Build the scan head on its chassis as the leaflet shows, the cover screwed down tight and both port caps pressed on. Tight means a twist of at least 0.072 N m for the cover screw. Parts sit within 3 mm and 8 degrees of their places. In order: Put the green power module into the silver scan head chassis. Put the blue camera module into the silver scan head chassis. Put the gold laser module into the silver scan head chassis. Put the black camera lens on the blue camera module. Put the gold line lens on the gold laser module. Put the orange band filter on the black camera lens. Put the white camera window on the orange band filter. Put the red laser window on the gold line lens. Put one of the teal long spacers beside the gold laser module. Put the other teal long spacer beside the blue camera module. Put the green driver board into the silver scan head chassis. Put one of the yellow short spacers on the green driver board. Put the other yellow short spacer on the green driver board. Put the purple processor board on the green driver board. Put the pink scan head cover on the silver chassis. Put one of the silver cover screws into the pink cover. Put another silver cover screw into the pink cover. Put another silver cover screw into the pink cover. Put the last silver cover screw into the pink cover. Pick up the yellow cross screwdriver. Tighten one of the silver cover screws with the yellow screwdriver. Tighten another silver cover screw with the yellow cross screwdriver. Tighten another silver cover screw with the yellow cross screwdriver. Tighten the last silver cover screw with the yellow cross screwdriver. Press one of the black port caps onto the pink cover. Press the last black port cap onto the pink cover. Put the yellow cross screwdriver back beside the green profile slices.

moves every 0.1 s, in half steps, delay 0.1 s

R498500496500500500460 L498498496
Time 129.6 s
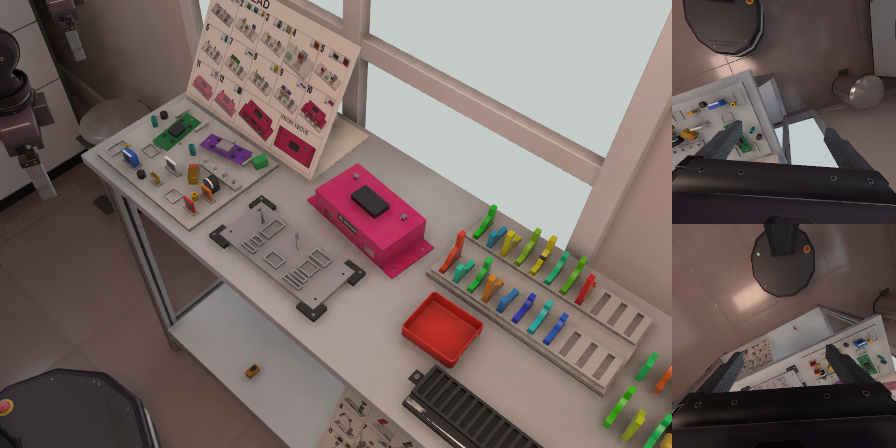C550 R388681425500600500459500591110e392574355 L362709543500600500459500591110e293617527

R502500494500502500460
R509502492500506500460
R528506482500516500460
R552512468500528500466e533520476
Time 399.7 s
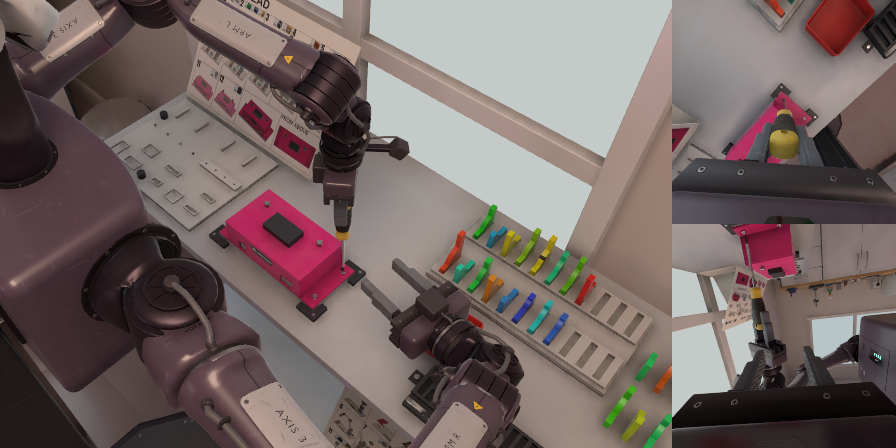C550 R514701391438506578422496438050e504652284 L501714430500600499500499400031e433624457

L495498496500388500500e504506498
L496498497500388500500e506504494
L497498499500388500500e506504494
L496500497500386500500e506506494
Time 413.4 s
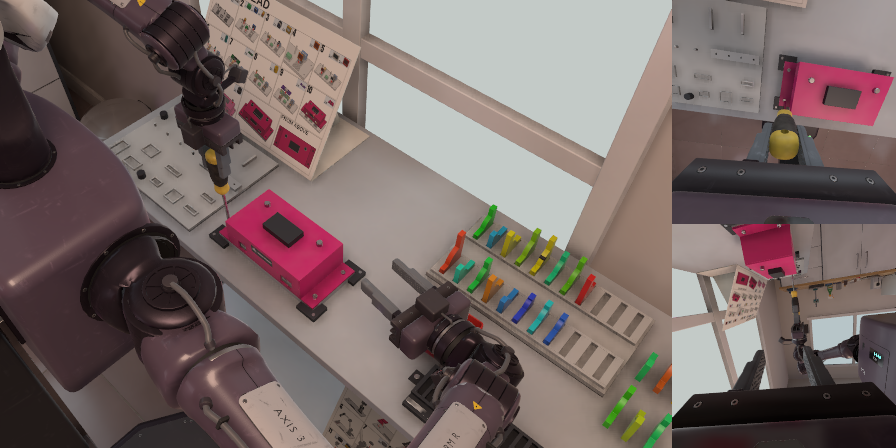C550 R514701391438506578422495438050e504652284 L446713455500600500583500444031e383617486

L497500499500386500500e506512506
L497500499500386500500
L499500498500388500500e507494496
L499500498500388500500e506490494
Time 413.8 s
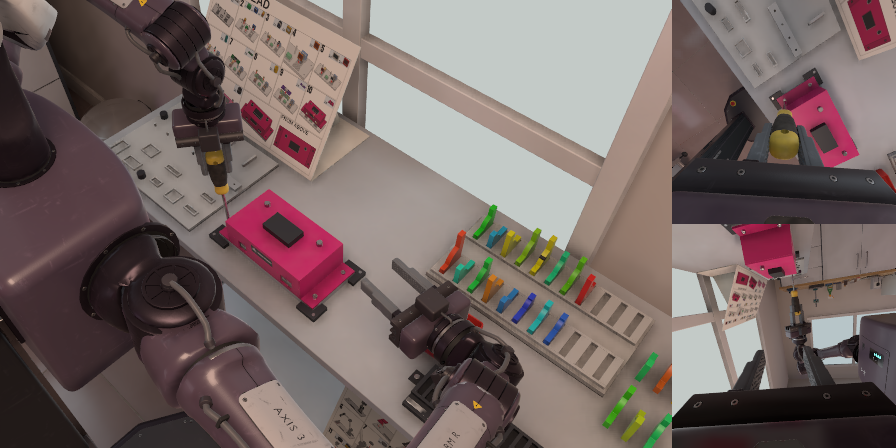C550 R514701391438506578422495438050e505652284 L446714455500600500596500527031e383621487

L499496498500388500500
L499498498500388500500e504508503
L498500501500386500500e504492495
L499500503500388500500e505494497
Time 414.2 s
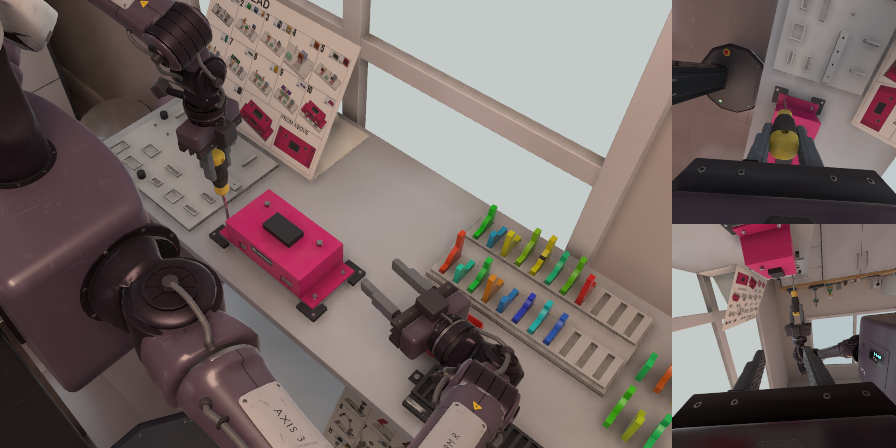C550 R514701391438506578422495438050e504652284 L446714455500600500543500590031e384620487

L498498501500396500500
L497498499500434500500
L498498501
L498500501500496500500
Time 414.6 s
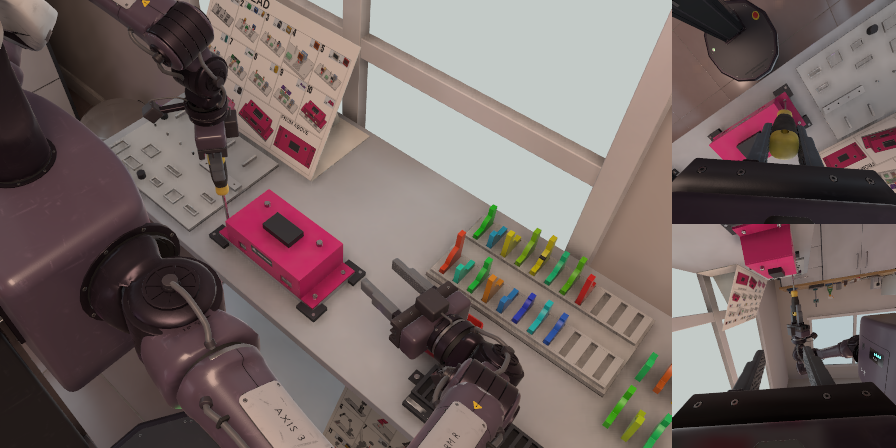C550 R514701391438506578422495438050e504652284 L447714455499600500484500599031e384621487

hold
hold
L495504498501500497500
L495510498501506497500
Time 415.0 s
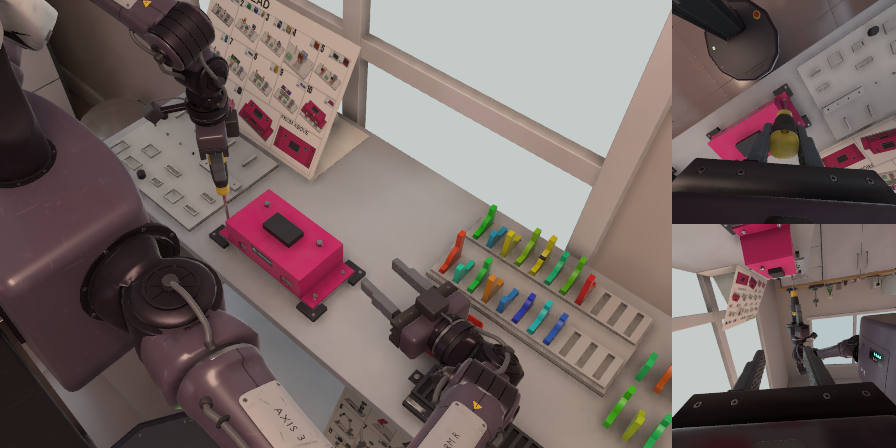C550 R514701391438506578422495438050e504652284 L447714455500600500483500599031e384621487

L495508498499546498500e503494496
L495502498500590500500e502484492
L495498498502610499500
L493498499502614499500e500482491
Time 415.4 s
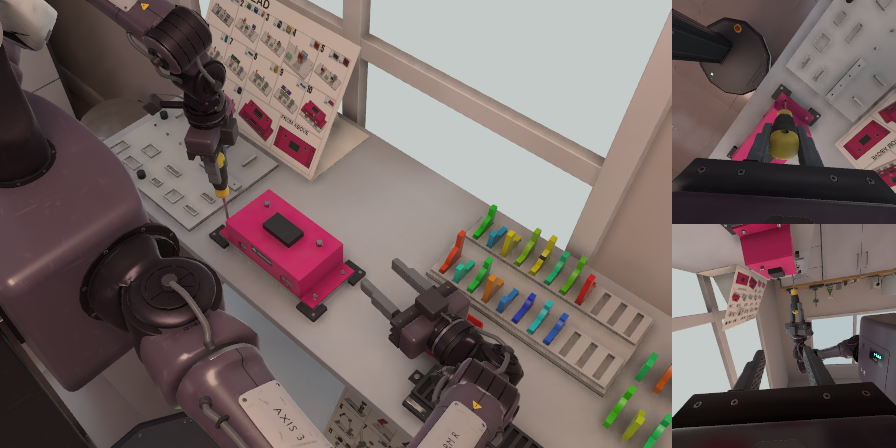C550 R514701391438506578422495438050e504652284 L446715455500600500528500596031e384620487

L494498501500614500500
L494498501501614502500
L496498500503614501500e505484493
L495498503502614499500
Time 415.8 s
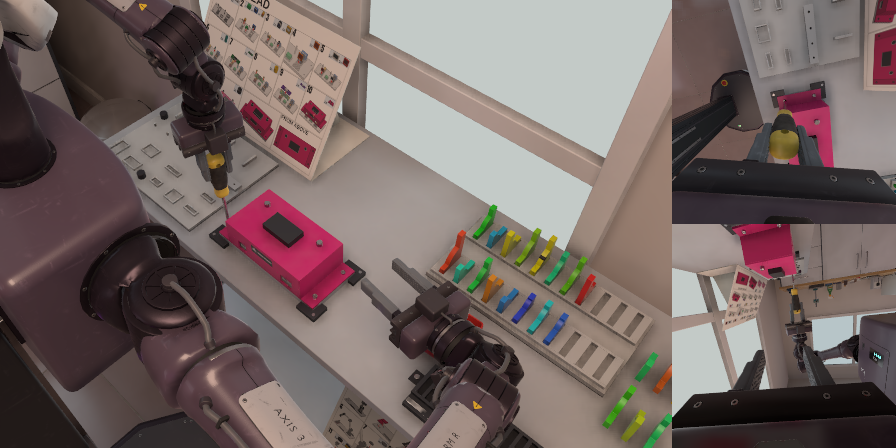C550 R514701391438506578422496438050e504652284 L446715455500600500591500541031e384617485

L496498505500614500500e503482489
L497498504502614499500
L498498501503614501500e509478486
L499500503503614501500
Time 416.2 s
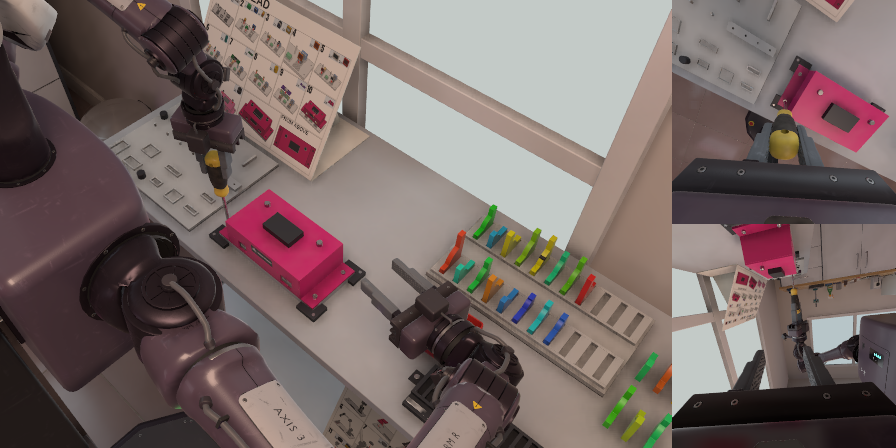C550 R514701391438506578422496438050e504652284 L445715456500600500590500457031e383613483

L499500503502612499500
L499498503502612499500e505482488
L499498503502614499500e503494496
L499498503502614499500
